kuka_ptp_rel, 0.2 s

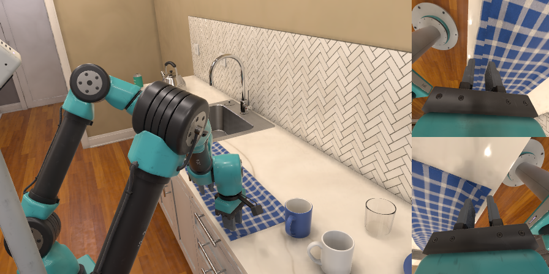R joints -21 26 127 -32 37 125, 492 -136 964, 3 1 -100, -97 -23 -3, 27. L joints -25 35 113 -28 42 117, 559 68 964, 3 -1 -100, 94 -35 3, 23. Camera -72 -760 1639, 56 71 -42, 76 -65 -9

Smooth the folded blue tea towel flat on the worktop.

R: PTP_REL {A1 1.33, A2 1.10, A3 1.64, A4 -3.49, A5 -2.97, A6 1.43}
L: PTP_REL {A1 -0.61, A2 1.91, A3 0.63, A4 -1.37, A5 -2.33, A6 3.34}
